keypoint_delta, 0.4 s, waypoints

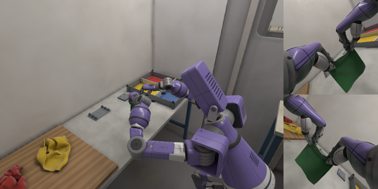R -13 708 1120, -47 88 11, -86 -48 20, 1, tips 16 35 126, 21 52 126, 4 50 126, -13 47 122. L -73 707 1044, -22 88 43, 40 48 -78, 1, tips 16 -35 126, 22 -51 126, 3 -50 126, -13 -48 122. Base. Camera 1760, -1 52 85, 100 2 0

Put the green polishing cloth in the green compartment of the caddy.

R500502503496497500504502498t501521493i499490496m500494496r500500500 L499502501498498503502502496t500481493i498511495m501505497r500501500 B519467478
